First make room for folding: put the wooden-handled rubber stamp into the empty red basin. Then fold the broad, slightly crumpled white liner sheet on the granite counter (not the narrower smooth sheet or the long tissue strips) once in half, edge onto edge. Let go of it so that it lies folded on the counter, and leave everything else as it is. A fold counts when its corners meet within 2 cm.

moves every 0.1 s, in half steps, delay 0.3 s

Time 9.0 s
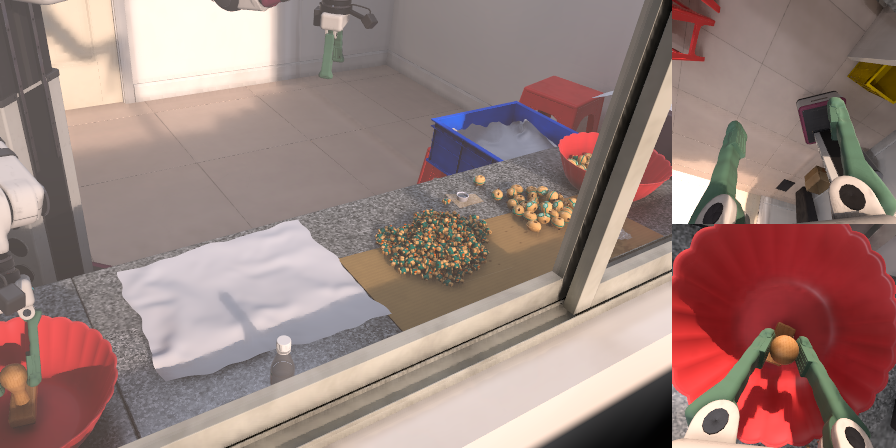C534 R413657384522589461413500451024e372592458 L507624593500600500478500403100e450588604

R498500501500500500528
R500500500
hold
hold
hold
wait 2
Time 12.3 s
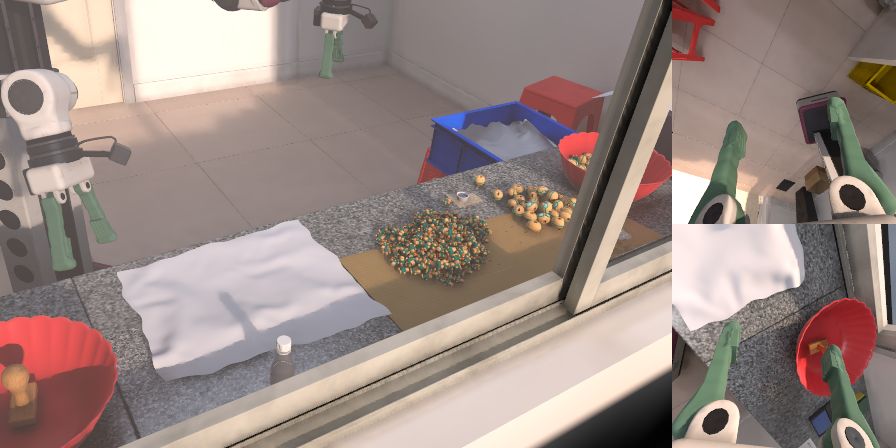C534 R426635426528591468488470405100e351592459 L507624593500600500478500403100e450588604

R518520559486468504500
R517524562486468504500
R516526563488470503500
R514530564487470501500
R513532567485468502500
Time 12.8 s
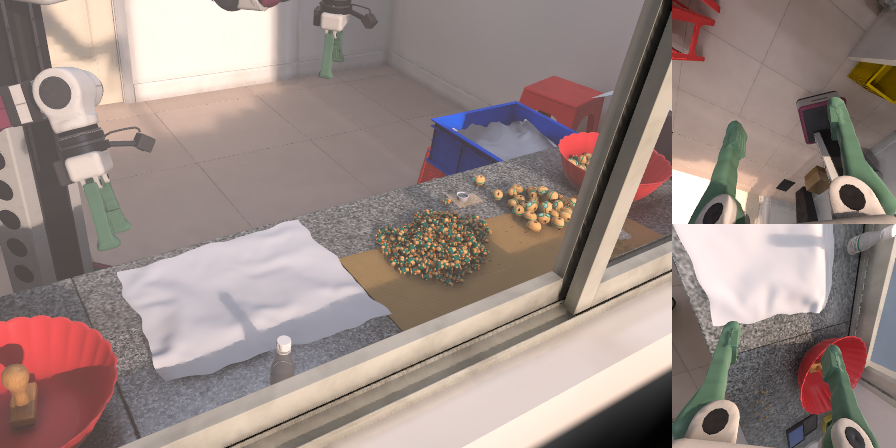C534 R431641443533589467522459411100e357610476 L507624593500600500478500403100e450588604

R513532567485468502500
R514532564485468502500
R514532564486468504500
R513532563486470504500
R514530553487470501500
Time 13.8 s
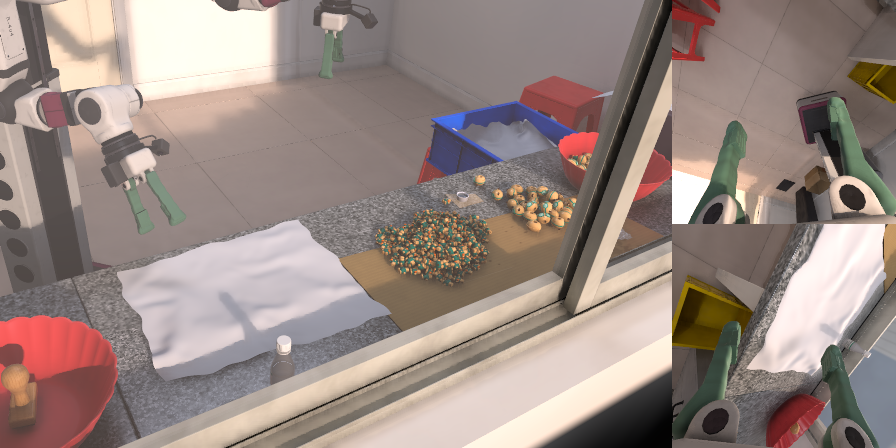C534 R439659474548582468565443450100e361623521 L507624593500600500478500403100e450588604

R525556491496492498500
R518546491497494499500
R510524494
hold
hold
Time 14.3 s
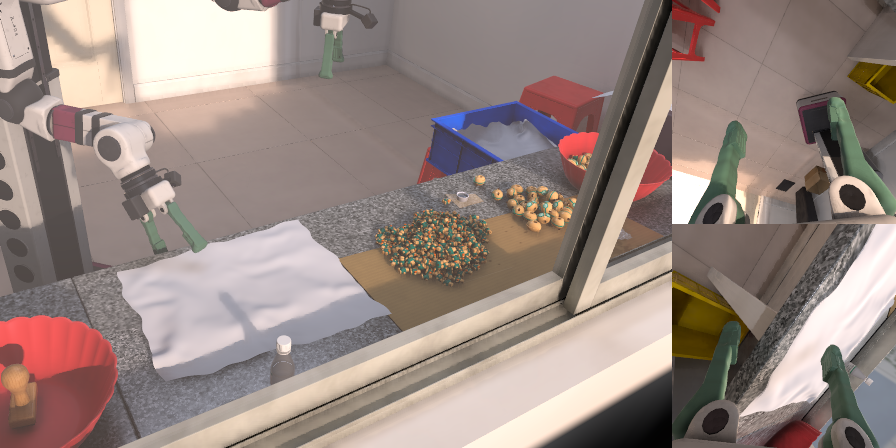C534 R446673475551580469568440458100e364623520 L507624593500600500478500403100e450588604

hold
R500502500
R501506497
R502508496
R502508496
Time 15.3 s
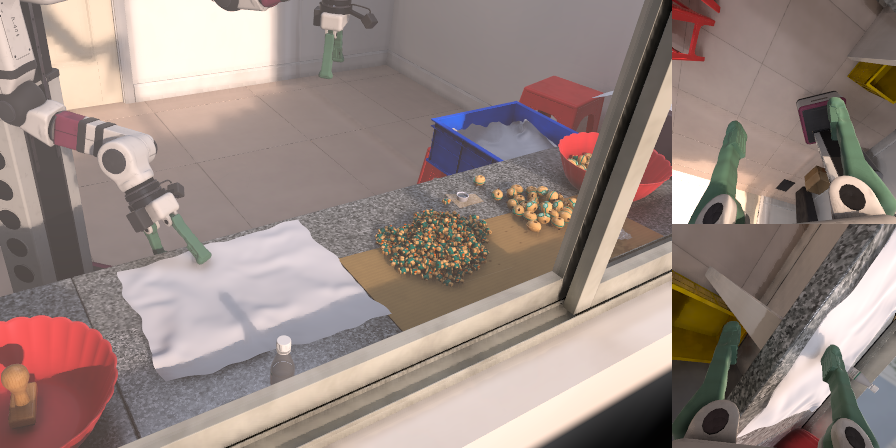C534 R447677474551580469569440459100e366623518 L507624593500600500478500403100e450588604

R498508501
R498510501
R500500500500500500500
R500500500501500502500
hold
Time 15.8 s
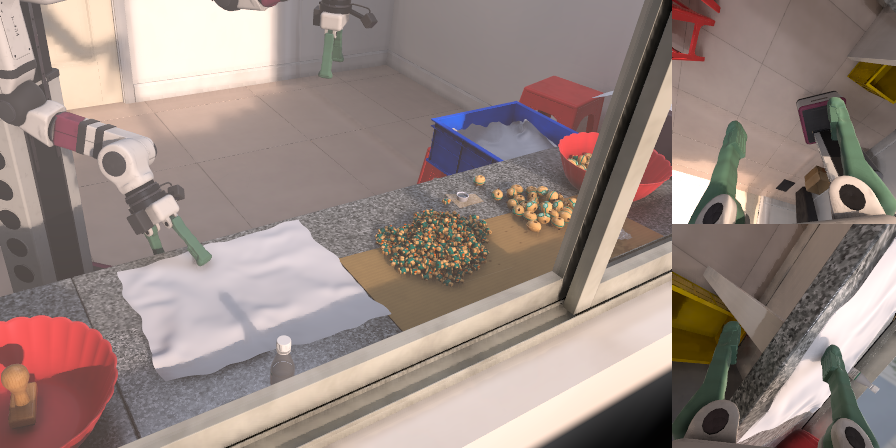C534 R447678473552579468568439459100e366623518 L507624593500600500478500403100e450588604

hold
hold
hold
R486502508501498502500
R476502517
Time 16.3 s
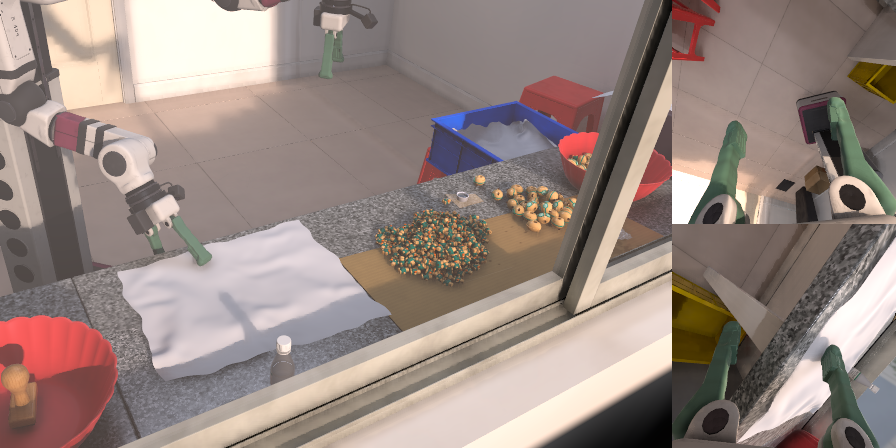C534 R447678474552580469568439459100e366623518 L507624593500600500478500403100e450588604

R471504522
R471504522
R470504521
R471504522
R473504521
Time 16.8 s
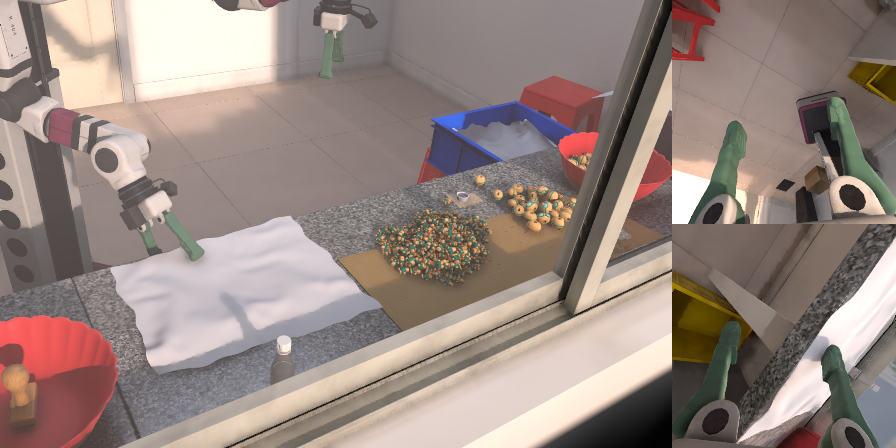C534 R442678478552580469569440459100e361623523 L507624593500600500478500403100e450588604

R477502519501500502460
R490500511497502495460
R507496503493502488460
R516490499488502481500
R521484499485502476500
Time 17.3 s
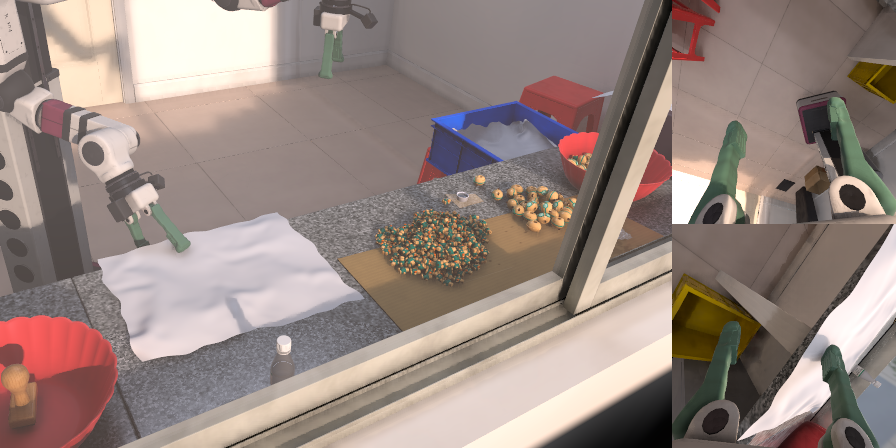C534 R436678482553578468567438460100e356622530 L507624593500600500478500403100e450588604

R521484499484504474460
R521484499484504474460
R520486502485500476460
R517488504488498481467
R513492506491496482500
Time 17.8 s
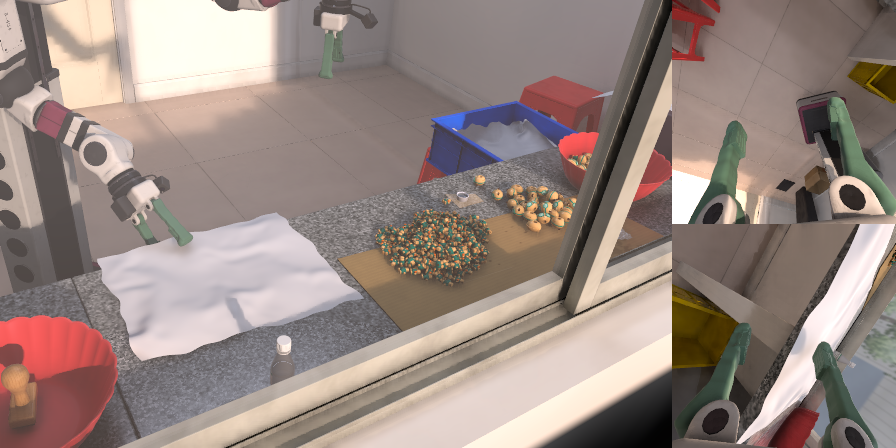C534 R441674482566561456552421467070e354621532 L507624593500600500478500403100e450588604

R513494506490494480500
R514494508490492480500
R516490507489492479500
R517490508488492477500
R517488508488492477500
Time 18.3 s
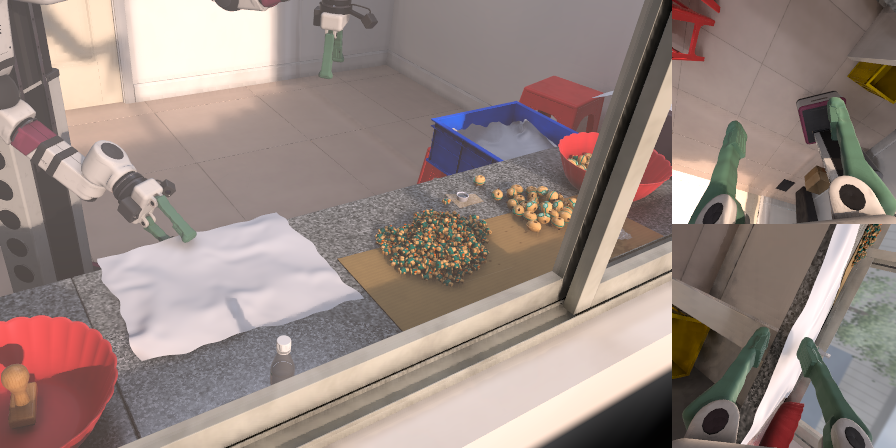C534 R446672484577544453538410478037e351622521 L507624593500600500478500403100e450588604

R516490507491492482500
R509494504495494489500
hold
R500496500499500498500
hold
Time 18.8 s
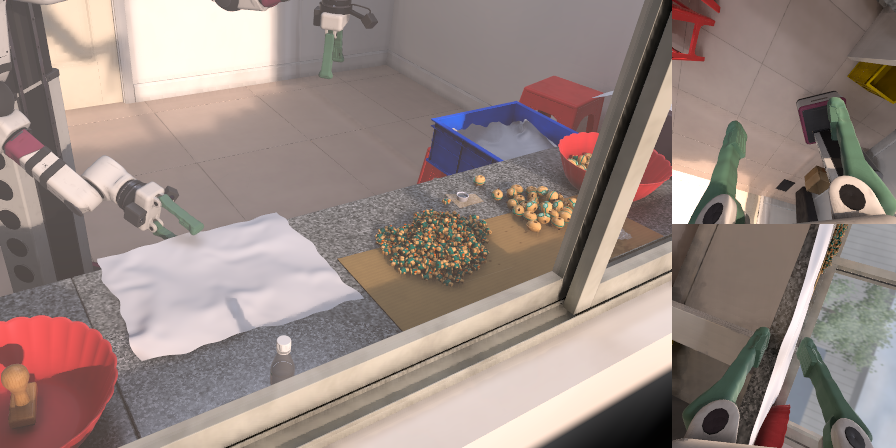C534 R449671486585526455523403488037e353623515 L507624593500600500478500403100e450588604

hold
R501500502500500500464
hold
hold
hold
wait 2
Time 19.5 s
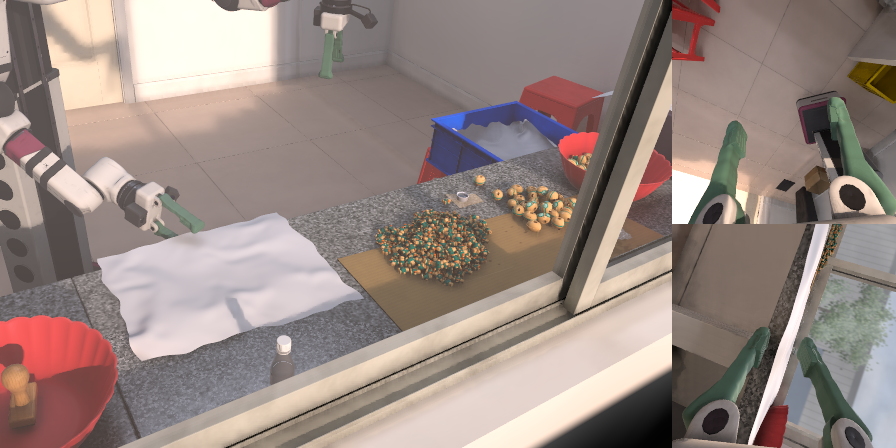C534 R449670486586525455522403489037e353623515 L507624593500600500478500403100e450588604

hold
hold
hold
hold
hold
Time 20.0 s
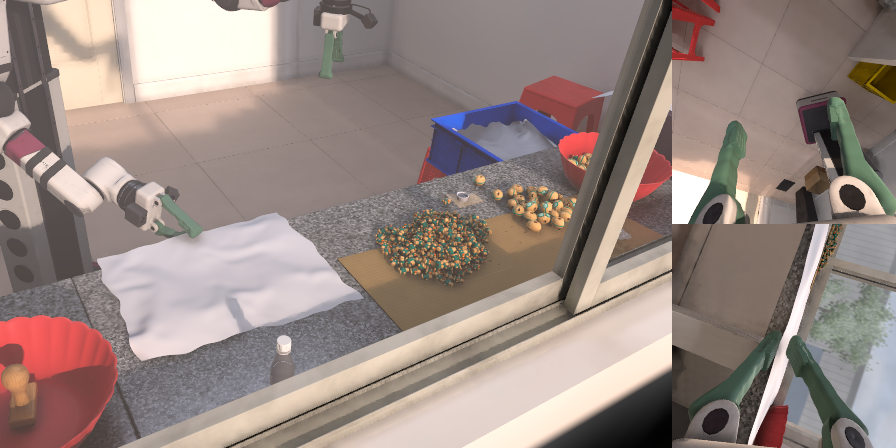C534 R449670486586525455522403489004e353623515 L507624593500600500478500403100e450588604

hold
hold
hold
hold
hold
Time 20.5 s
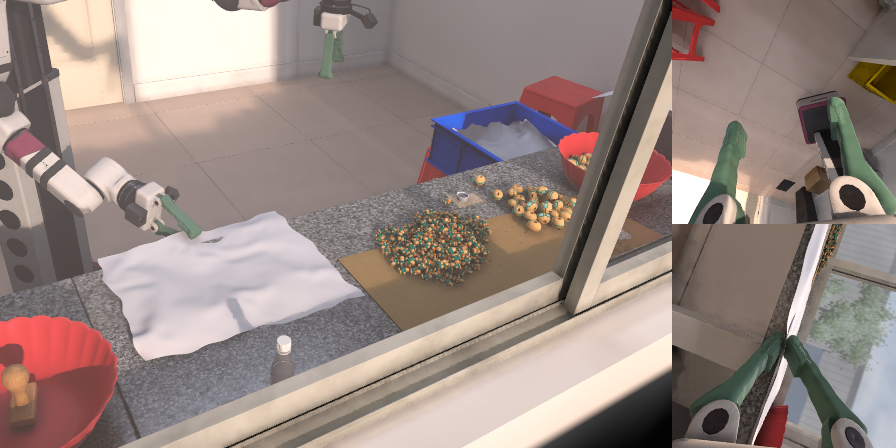C534 R449670486586525455522403489001e353623515 L507624593500600500478500403100e450588604

hold
R499492498507504500500 L496498486495506496460
R499482494517508501500 L494498471489514490460
R497474492523514502500 L489498460484520486460
R496470490526518505500 L487496452481522484500
R498470489527516502500 L487496452482522486500
R500472488524516501500 L487496456483522487460
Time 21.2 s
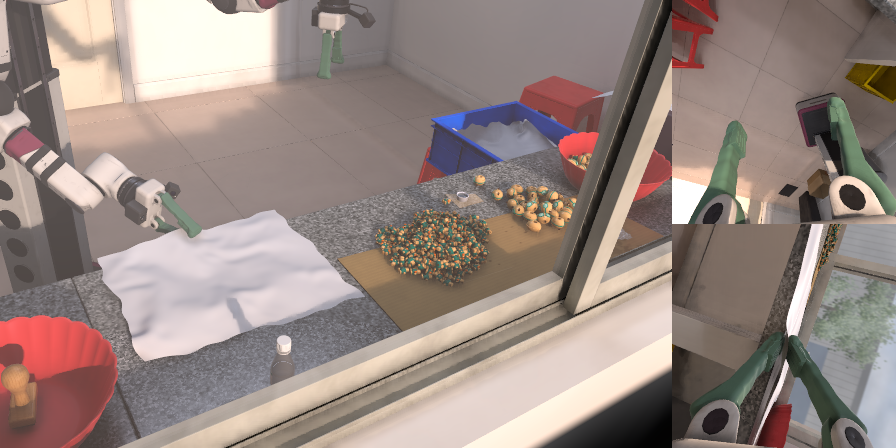C534 R449668486583529453522405479001e351622518 L506624589505600495471496404100e447592603

R507468477520514502500 L488496458483520487461
R517460463512508500500 L490496457483520487500
R525450454506504499500 L489498455483522487500
R531434451506502499500 L488496451482522486500
R529428456508500502500 L486496447479524485500
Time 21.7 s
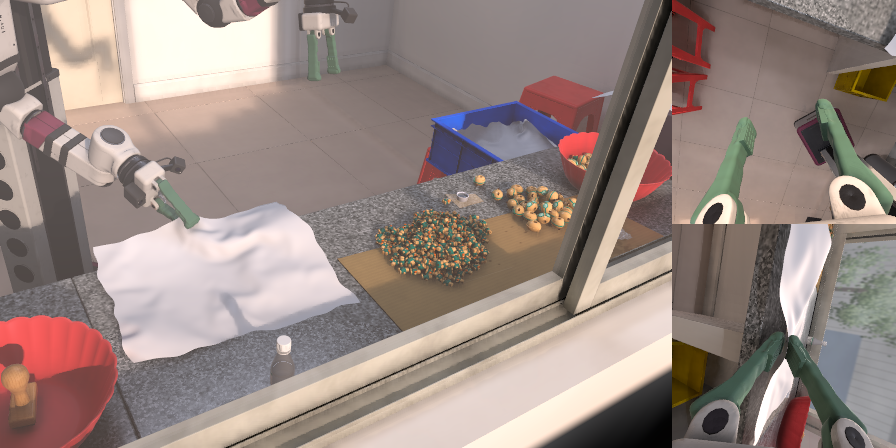C534 R450659481577542452520413456001e355622528 L503623576516596476451486414067e440599601

R519434474514494508500 L485494448478524483500
R510440494523490514500 L485494448478524483500
R507440507527488516500 L485494448480524482500
R505436511527488516500 L485494446480526482500
R505434511525488517500 L486494447479526485500
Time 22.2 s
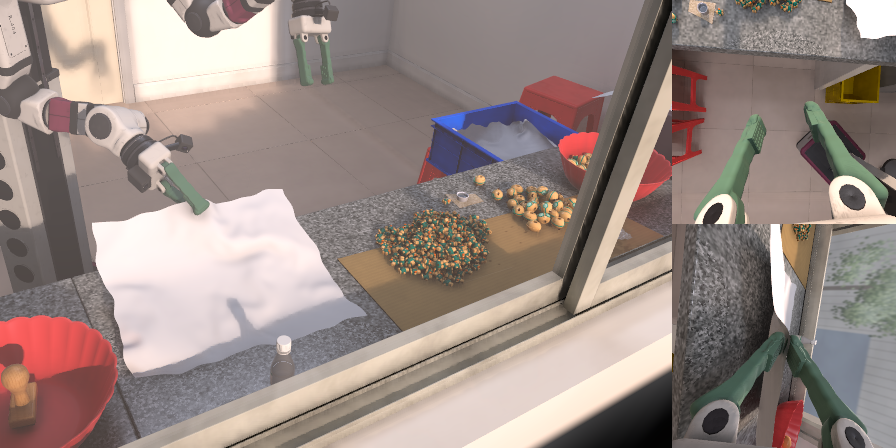C534 R457642471577548459523418447001e362623521 L499622563521586454431481431050e434604599

R504434510525488517500 L485494448479524485500
R504434510526488515500 L485496448480524482500
R503432508526488515500 L485494448480524482500
R503430508527488516500 L483492449479524485500
R501432509527488516500 L483492449479524485500
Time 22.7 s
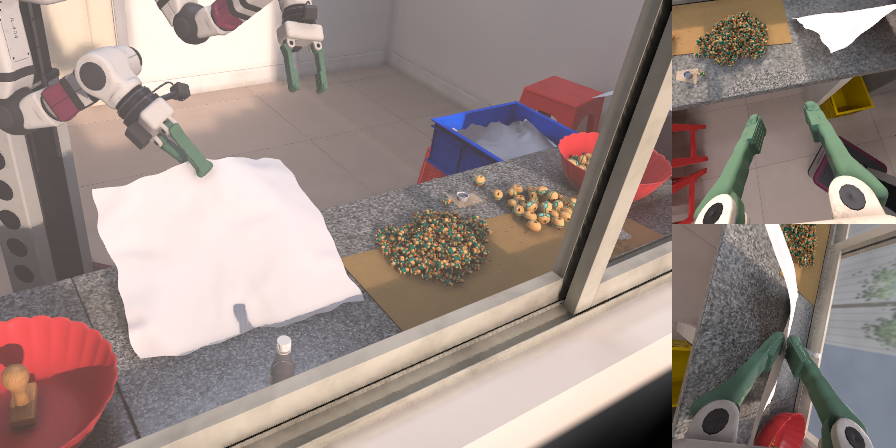C534 R458626474573565480540435435001e370622506 L495620549521574436415481451050e429606597

R503432508527488516500 L485494448480524482500
R501434506524488516500 L485494448480524482500
R501446506522492512500 L483494449479524485500
R500460504517494508500 L483494454481524484500
R502478503510498505500 L488496465484520486500
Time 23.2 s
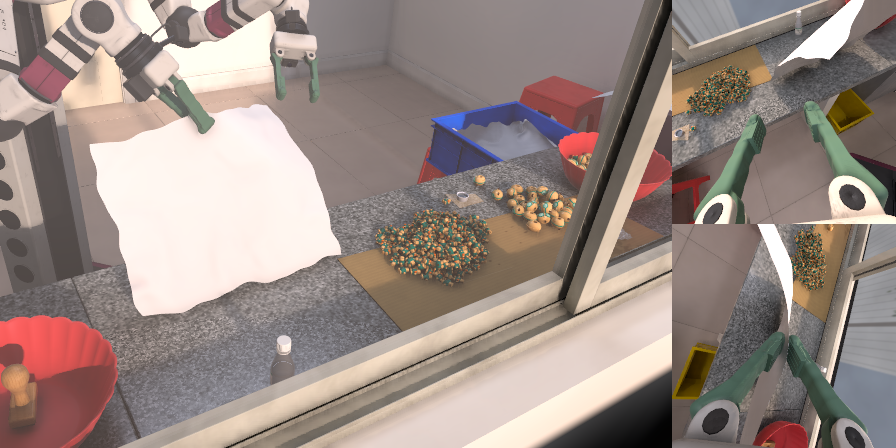C534 R458606477562578507558460428001e377601466 L490618533513555417403490478050e426607594

R503492501 L491496475488514491500
L495498489
hold
hold
hold
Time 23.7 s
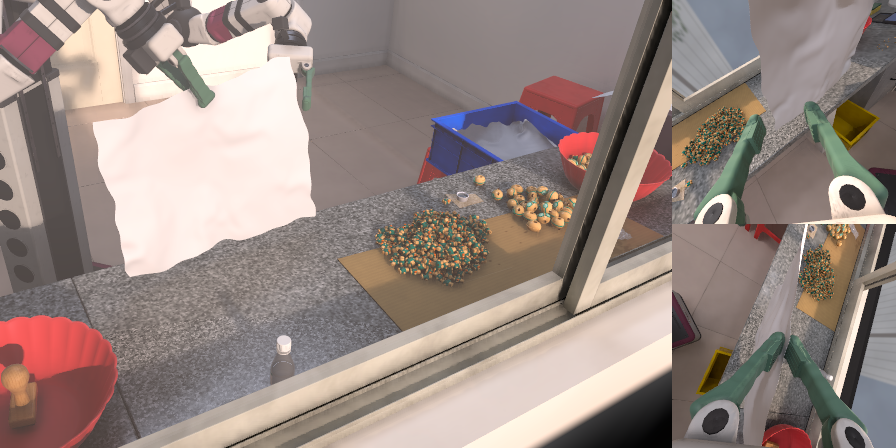C534 R458599478557580517562471427001e378592459 L487617523503541409400500496050e427606593

hold
hold
hold
hold
hold
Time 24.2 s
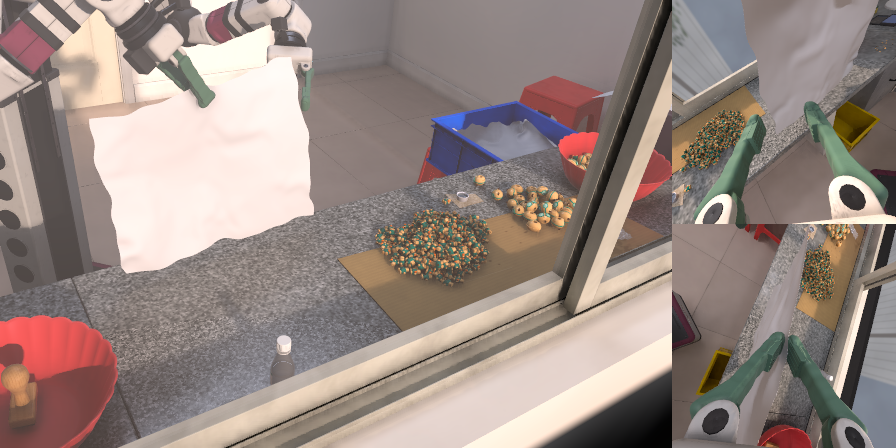C534 R458599478557580517562471427001e377592459 L487617523504541409400500496050e427606593

hold
hold
hold
hold
hold
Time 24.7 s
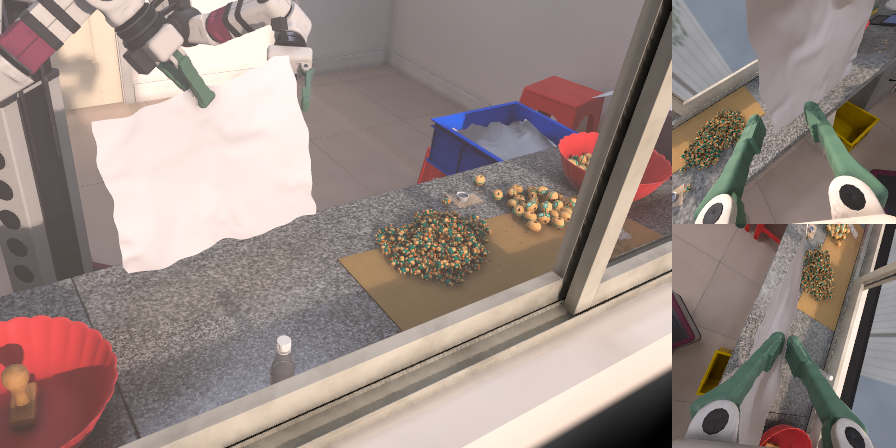C534 R458599478557580517562471427001e378592459 L487617523504541409400500496050e427606593

hold
hold
hold
hold
hold
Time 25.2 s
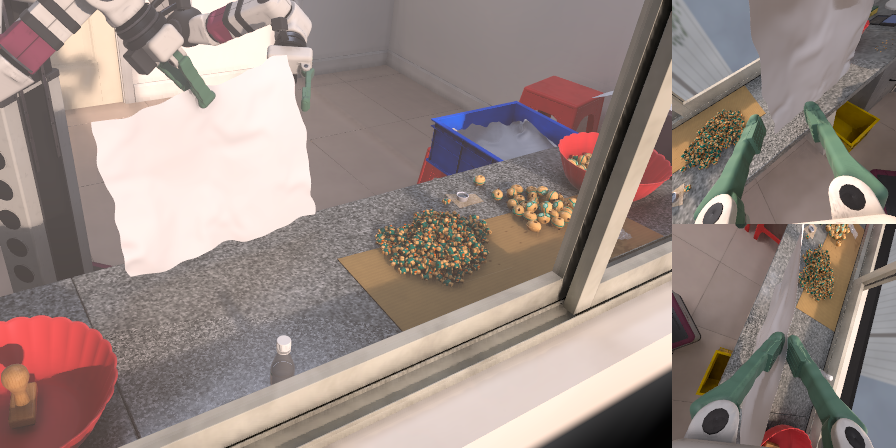C534 R458599478557580517562471427001e378592459 L487617523504541409400500496050e427606593

hold
hold
hold
hold
hold
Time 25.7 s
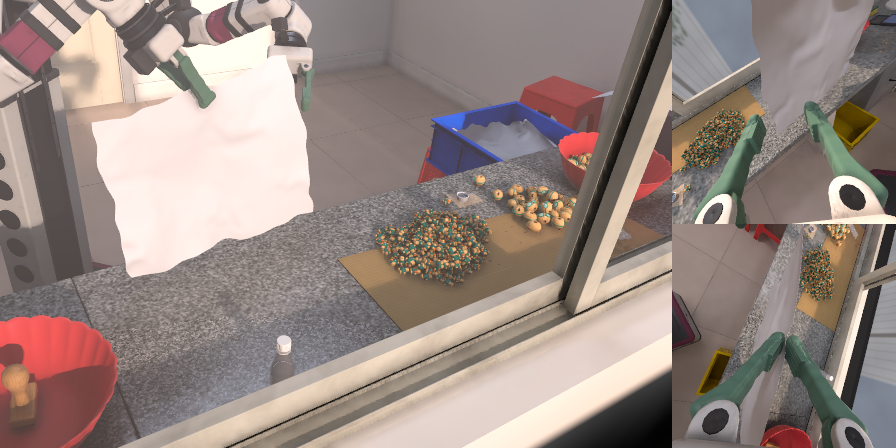C534 R458599478557580517562471427001e378592459 L487617523504541409400500496050e427606593

hold
hold
hold
hold
hold
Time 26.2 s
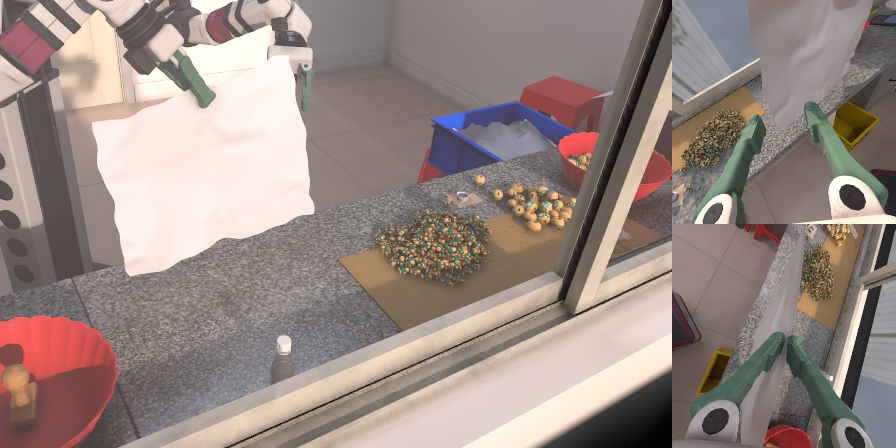C534 R458599478557580517562471427001e378592459 L487617523504541409400500496050e427606593

hold
hold
hold
hold
hold
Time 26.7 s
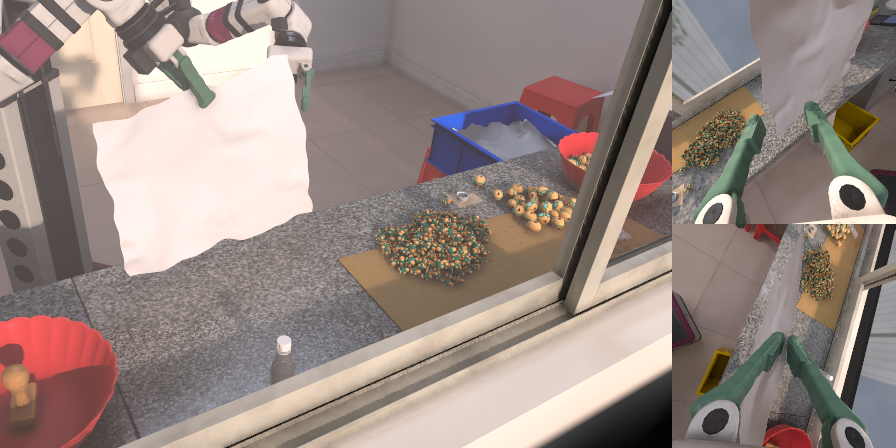C534 R458599478557580517562471427001e378592459 L487617523504541409400500496050e427606593

hold
hold
hold
hold
hold
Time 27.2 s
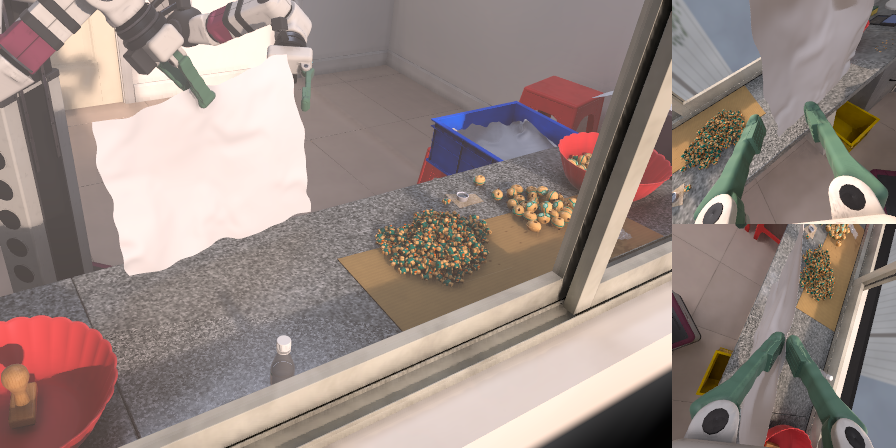C534 R458599478557580517562471427001e378592459 L487617523504541409400500496050e427606593

hold
hold
hold
hold
hold
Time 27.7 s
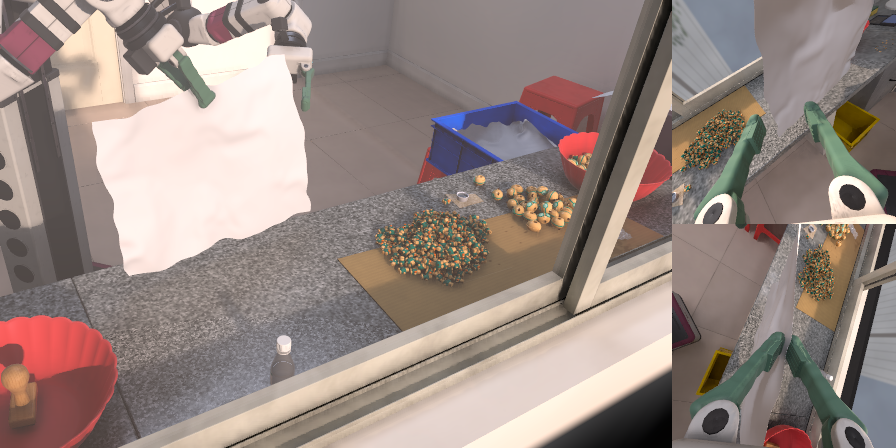C534 R458599478557580517562471427001e378592459 L487617523504541409400500496050e427606593

hold
hold
hold
hold
hold
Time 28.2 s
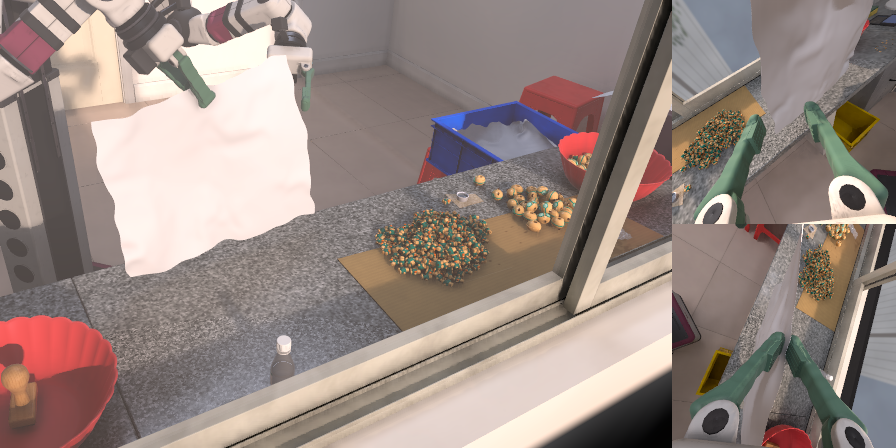C534 R458599478557580517562471427001e378592459 L487617523504541409400500496050e427606593

hold
hold
hold
hold
hold
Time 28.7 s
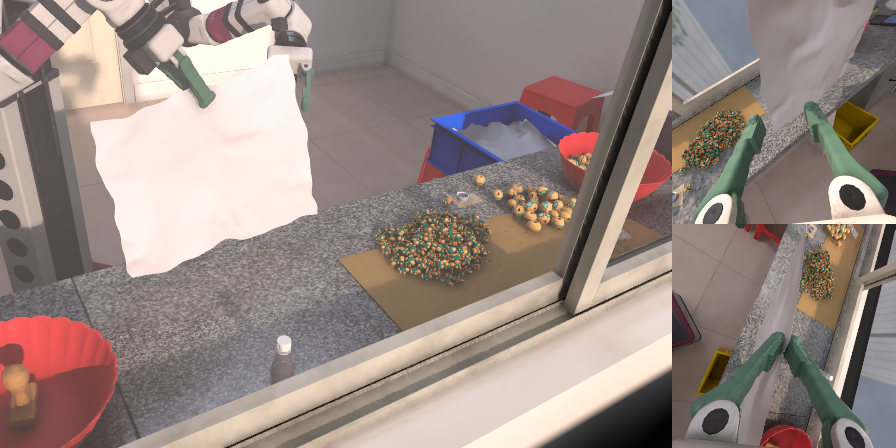C534 R458599478557580517562471427002e378592459 L487617523504541409400500496050e427606593

hold
hold
hold
hold
hold
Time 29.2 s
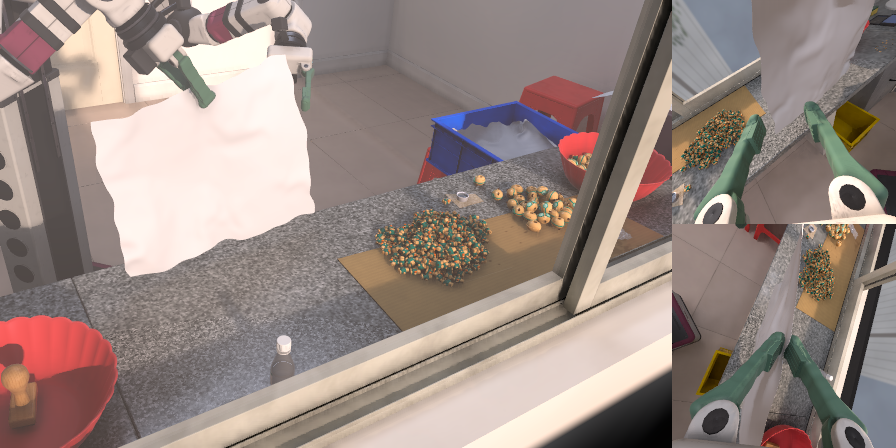C534 R458599478557580517562471427002e378592459 L487617523504541409400500496050e427606593

hold
hold
hold
hold
hold
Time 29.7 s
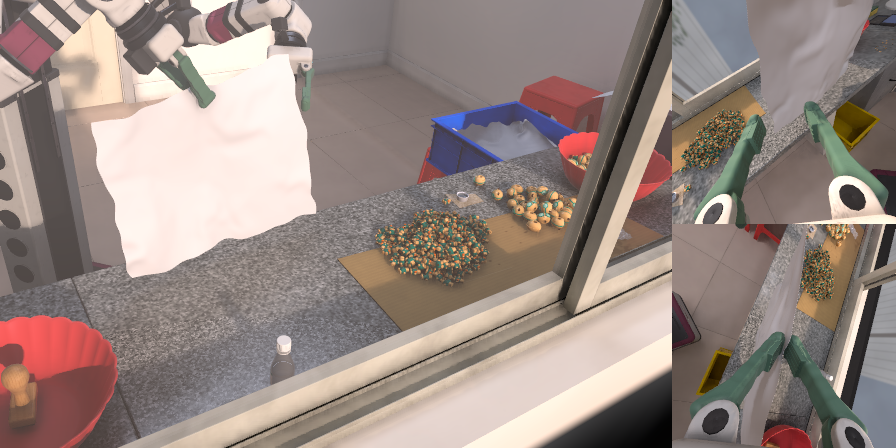C534 R458599478557580517562471427001e378592459 L487617523504541409400500496050e427606593

hold
hold
hold
hold
hold
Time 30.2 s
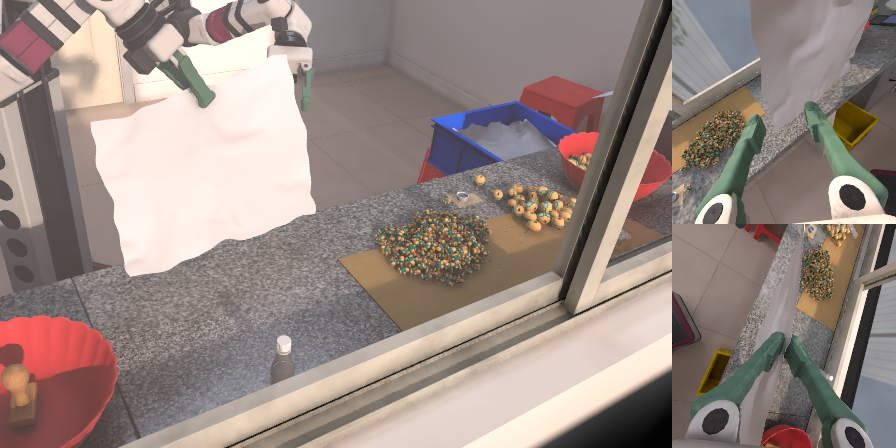C534 R458599478557580517562471427001e378592459 L487617523504541409400500496050e427606593

hold
hold
hold
hold
hold
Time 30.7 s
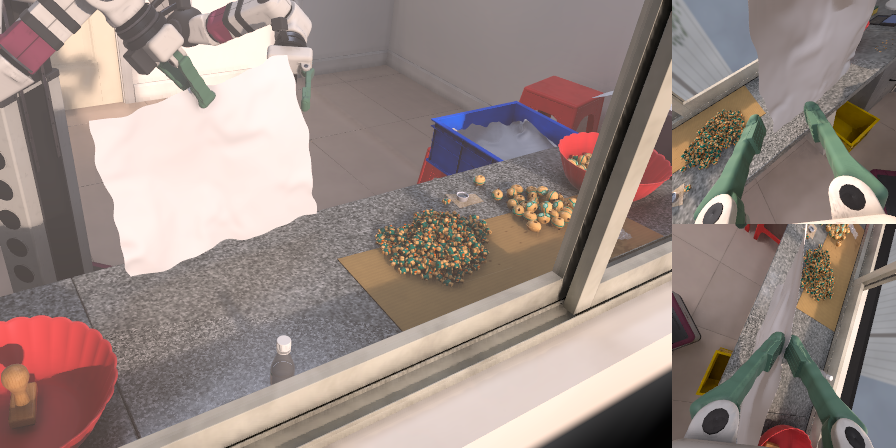C534 R458599478557580517562471427001e378592459 L487617523504541409400500496050e427606593

hold
hold
hold
hold
hold
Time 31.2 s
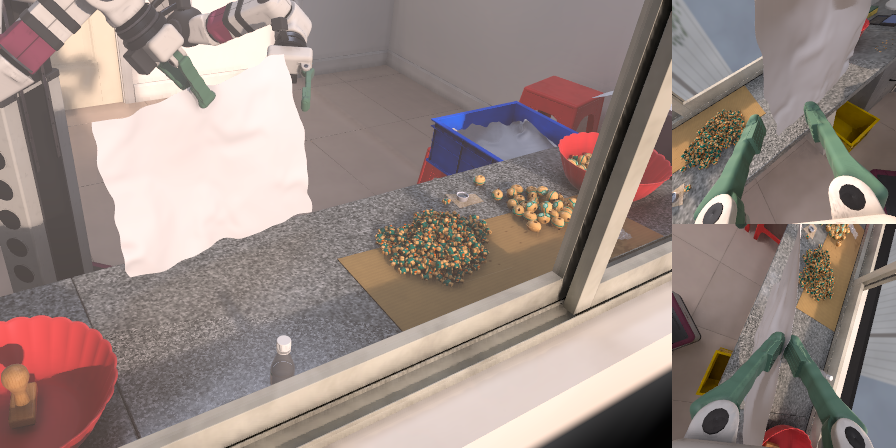C534 R458599478557580517562471427001e378592459 L487617523504541409400500496050e427606593

hold
hold
hold
hold
hold
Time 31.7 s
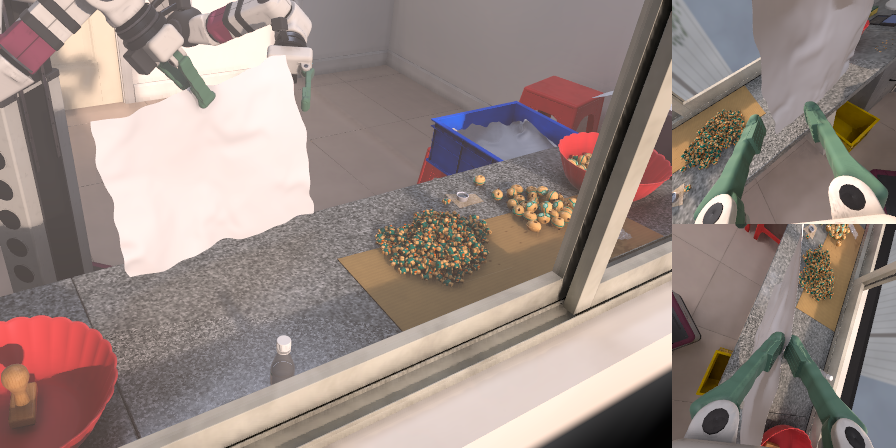C534 R458599478557580517562471427001e378592459 L487617523504541409400500496050e427606593

hold
hold
hold
hold
hold
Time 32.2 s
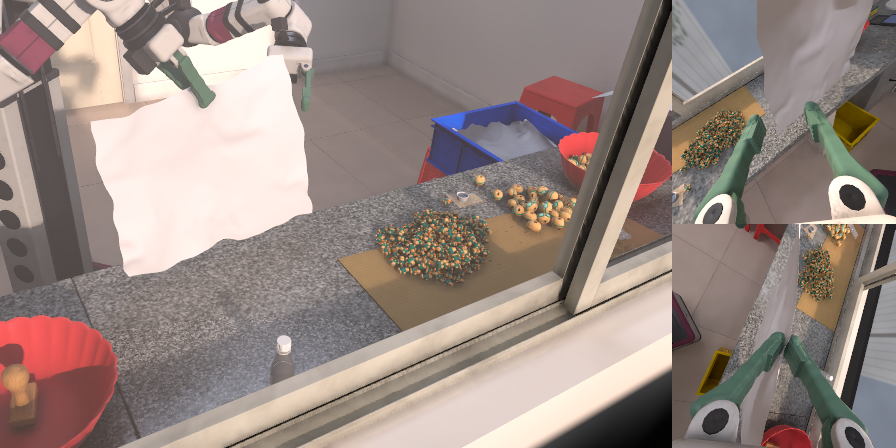C534 R458599478557580517562471427001e378592459 L487617523504541409400500496050e427606593

hold
hold
hold
hold
R495508496494500494500
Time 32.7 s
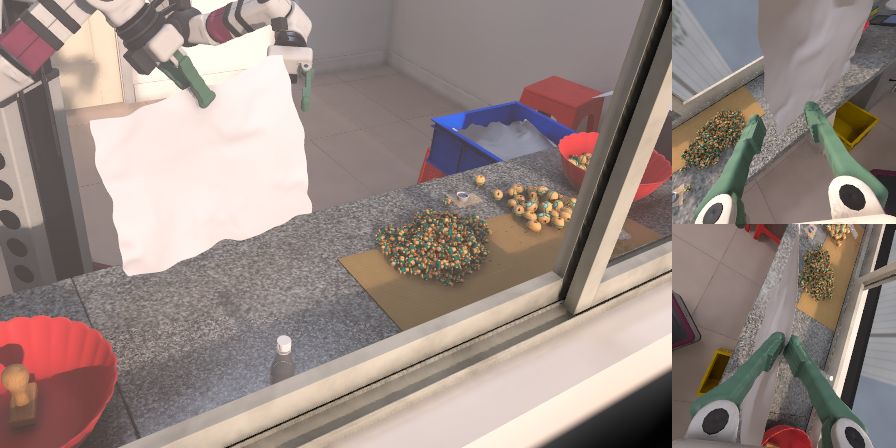C534 R458599478557580517562471427001e378592459 L487617523504541409400500496050e427606593

R491518489486500490500
R494522487483500487500
R500524486481502484500
R507526484478502480500
R509528485475502478500
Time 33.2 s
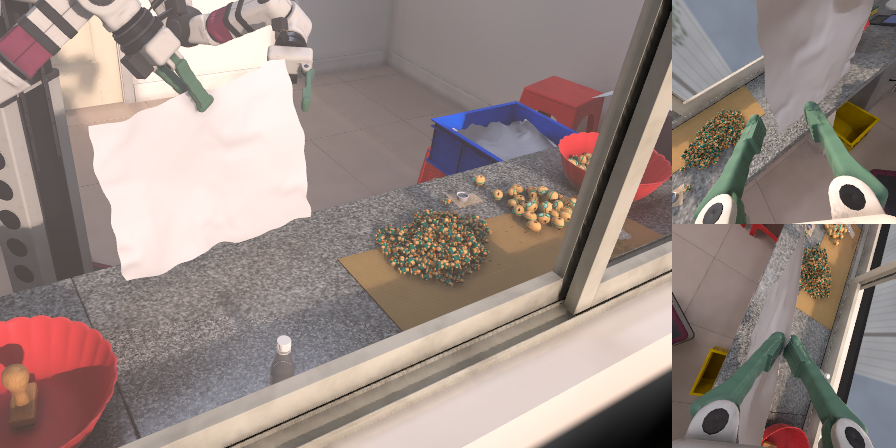C534 R457601476561578512560463429001e374597462 L487617523504541409400500496050e427606593

R510532486475502478500
R510538486475502478500
R510542489475502478500
R508544490475504478500
R507542493474504476500
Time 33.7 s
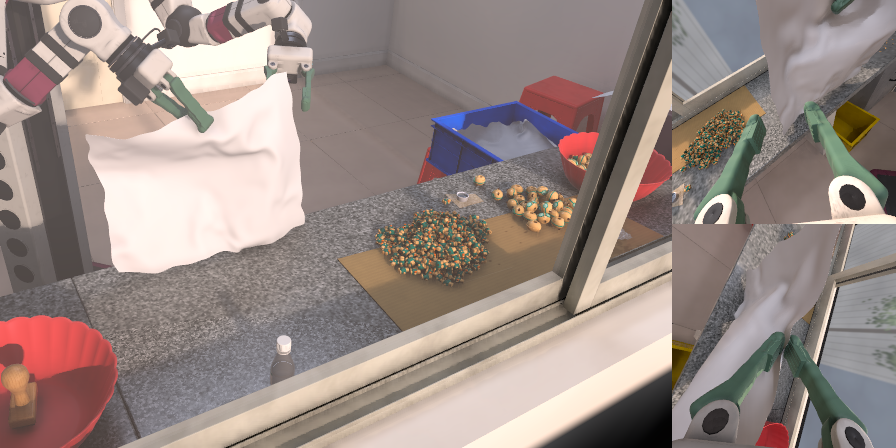C534 R459608472574567497552441438001e370610476 L487617523504541409400500496050e427606593

R507542496474502476500
R505542497474502476500
R502542496475502478500
R501534497480502482500
R502524499485502488500
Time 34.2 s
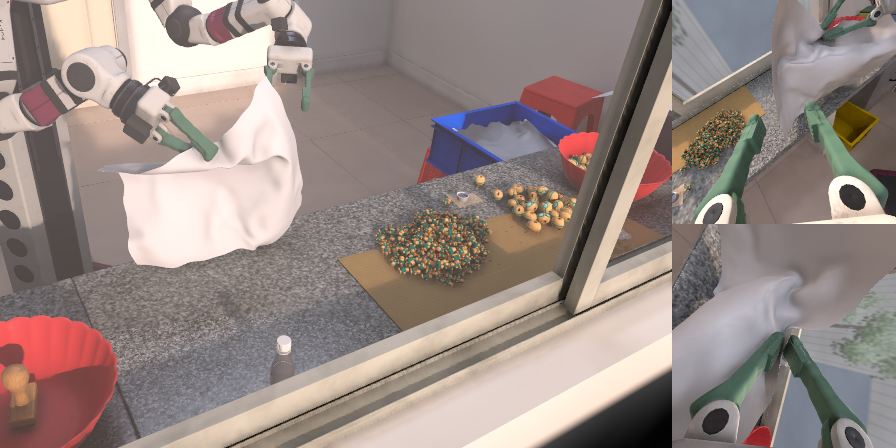C534 R462621470587546481534417456001e361622503 L487617523504541409400500496050e427606593

R502512499493502493500
hold
R500500500
hold
hold
